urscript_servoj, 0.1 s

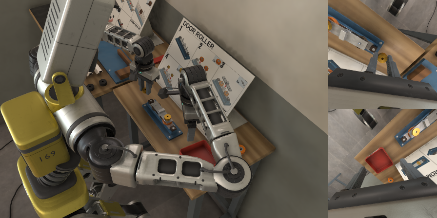R joints 91 47 -75 122 -81 103 -74, 353 -162 177, 0 0 -100, 50 87 0, 93. L joints 77 43 -78 119 83 -97 92, 372 138 83, 0 0 -100, -30 95 0, 24. Torso joints 333. Base. Camera -83 -646 970, 38 55 -74, 83 -56 1
servoj([1.5911, 0.8269, -1.3052, 2.1315, -1.4089, 1.8040, -1.2963]) # right
rq_move(39) # right
servoj([1.3369, 0.7419, -1.3601, 2.0711, 1.4428, -1.6943, 1.6127]) # left
rq_move(198) # left
set_torso([0.333])
set_base([0.000, 0.000, 0.0000])

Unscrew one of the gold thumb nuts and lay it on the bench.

servoj([1.5997, 0.7967, -1.3243, 2.1144, -1.4062, 1.7885, -1.1425]) # right
rq_move(51) # right
servoj([1.3297, 0.7974, -1.3577, 2.0928, 1.4432, -1.6844, 1.4925]) # left
rq_move(210) # left
set_torso([0.332])
